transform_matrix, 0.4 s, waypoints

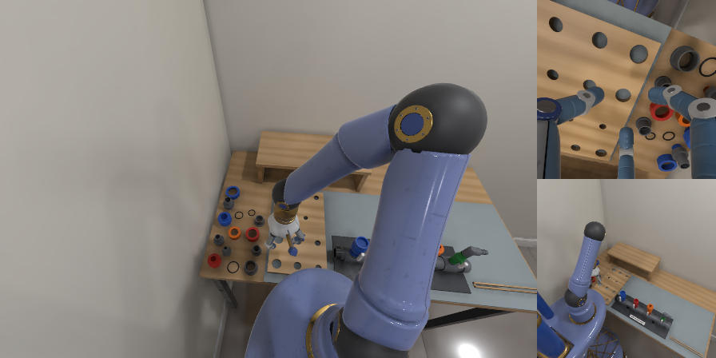R 332 146 136, 1 1 -100, 19 98 1, 56, tips 0 -36 147, 31 18 146, -31 18 146. Base. Camera 15 158 842, 61 6 -79, 10 -100 0
matrix: -0.981 0.195 0.010 0.332 0.195 0.981 0.013 0.146 -0.008 0.014 -1.000 0.136; gripper: 0.056; thumb: 0.000 -0.036 0.147; index: 0.031 0.018 0.146; middle: -0.031 0.018 0.146
base: 0.000 0.000 0.000

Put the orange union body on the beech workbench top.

matrix: -0.954 0.299 0.014 0.351 0.299 0.954 0.000 -0.005 -0.014 0.004 -1.000 0.171; gripper: 0.057; index: 0.030 0.018 0.146
